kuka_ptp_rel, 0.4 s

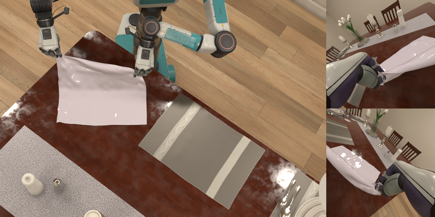R joints -22 47 64 130 77 -91 9, 323 -458 186, 7 15 -99, 100 -8 6, 0, tips 16 42 123, 21 53 120, 4 50 124, -13 47 120, -28 50 106. L joints 78 9 -82 121 34 -100 93, 416 -143 139, 5 -15 -99, -98 17 -7, 0, tips 16 -44 122, 20 -61 122, 4 -53 124, -12 -51 120, -28 -53 107. Torso joints 320. Camera 1191 -333 1557, -38 18 -91, 17 98 12

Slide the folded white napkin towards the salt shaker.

R: PTP_REL {A1 5.39, A2 3.95, A3 8.19, A4 -3.89, A5 12.29, A6 -2.88, A7 -0.43}
L: PTP_REL {A1 10.78, A2 1.68, A3 3.79, A4 2.65, A5 15.66, A6 2.67, A7 7.19}
